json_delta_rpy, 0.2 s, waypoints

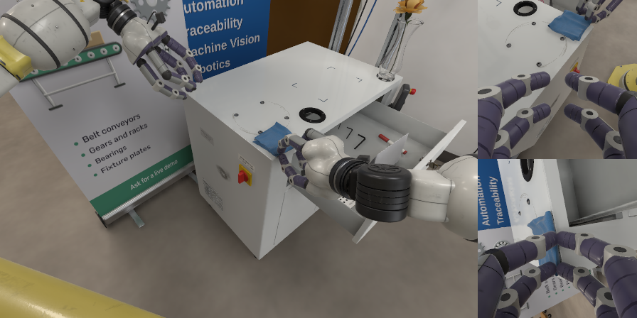R 722 24 870, 70 50 -50, -41 -29 -86, 0, tips 29 -9 233, 29 10 233, -29 10 235, -29 -14 237. L 828 399 981, 1 -71 -71, -100 -1 0, 22, tips 30 24 234, 29 -24 235, -29 -24 235, -29 24 235. Camera 149 23 1401, 67 20 -71, 29 -96 0

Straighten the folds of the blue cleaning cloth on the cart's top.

{"right": {"position": {"x": 1.3, "y": -0.3, "z": -1.9}, "rotation": {"roll": -0.2, "pitch": 0.1, "yaw": 0.0}, "thumb": {"thumb_x": 0.0, "thumb_y": 15.6, "thumb_z": -7.6}, "index": {"index_x": 0.0, "index_y": -23.0, "index_z": -11.5}, "middle": {"middle_x": 0.0, "middle_y": -29.1, "middle_z": -14.5}, "ring": {"ring_x": 0.0, "ring_y": 32.5, "ring_z": -17.0}}, "left": {"position": {"x": 0.2, "y": -0.2, "z": -0.2}, "thumb": {"thumb_x": 0.0, "thumb_y": 0.1, "thumb_z": 0.0}, "index": {"index_x": 0.0, "index_y": -0.2, "index_z": -0.4}, "middle": {"middle_x": 0.0, "middle_y": -0.8, "middle_z": 0.2}, "ring": {"ring_x": 0.0, "ring_y": 0.1, "ring_z": 0.0}}}
